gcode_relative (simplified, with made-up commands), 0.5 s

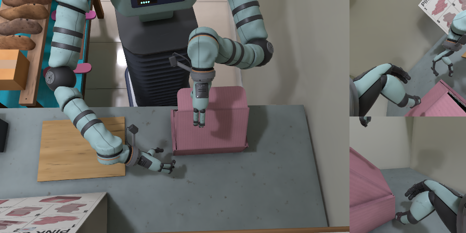R 593 -71 74, -27 62 -74, 86 50 10, 44, tips 13 12 104, 18 68 105, 3 68 105. L 521 29 239, 18 -2 -98, -97 14 -18, 44, tips 13 -11 105, 18 -67 105, 4 -68 106. Base. Camera 771 -115 981, -32 10 -94, 20 98 4

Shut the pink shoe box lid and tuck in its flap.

T1 G91 G1 X-9.7 Y12.8 Z-6.9 A0.0 B0.0 C0.0 S43.4
T2 G91 G1 X-20.0 Y-0.8 Z-8.1 A1.2 B9.6 C0.1 S61.4
T2 M100 (thumb) 0.1 9.0 0.0
T2 M100 (index) 0.0 -8.8 0.0
T2 M100 (middle) 0.0 -8.8 0.0
